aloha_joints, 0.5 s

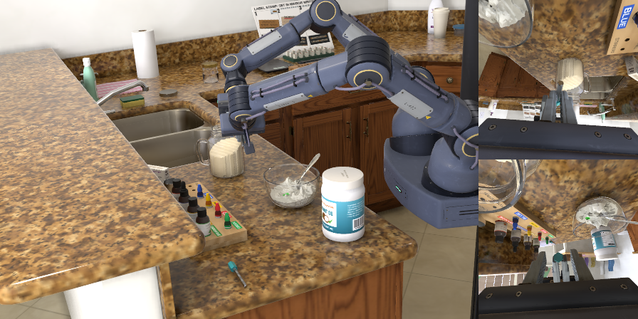R joints 5 46 6 70 31 68 76, 587 -70 174, 0 80 -60, -100 0 0, 40. L joints 2 50 20 70 17 58 92, 586 -19 175, 0 -77 -64, 100 0 0, 6. Torso joints 585. Base. Camera 650 1558 732, -3 -93 -37, -100 6 -7
[0.033, 0.874, 0.341, 1.215, 0.303, 1.004, 1.598, 0.06, 0.084, 0.803, 0.108, 1.220, 0.538, 1.182, 1.334, 0.36, 0.585, 0.000, 0.000, 0.000]

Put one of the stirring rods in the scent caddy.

[0.034, 0.873, 0.341, 1.215, 0.303, 1.004, 1.598, 0.00, 0.083, 0.804, 0.108, 1.218, 0.538, 1.182, 1.336, 0.00, 0.585, 0.000, 0.000, 0.000]
